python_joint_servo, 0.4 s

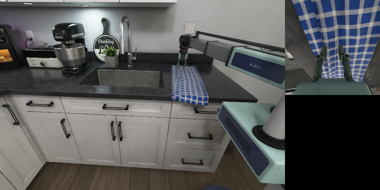R joints -20 92 156 156 -2 -92 32, 779 260 950, 1 -2 -100, -21 -98 2, 35. Torso joints 656. Base. Camera -343 531 1314, 87 5 -50, 6 -100 1
arm.servo_j([-0.351, 1.612, 0.156, 0.156, -0.029, -1.606, 0.560])
arm.gripper.move(0.035)
torso.move(0.656)
base.move(0.000, 0.000, 0.000)

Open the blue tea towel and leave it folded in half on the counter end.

arm.servo_j([-0.356, 1.591, 0.156, 0.156, -0.034, -1.589, 0.582])
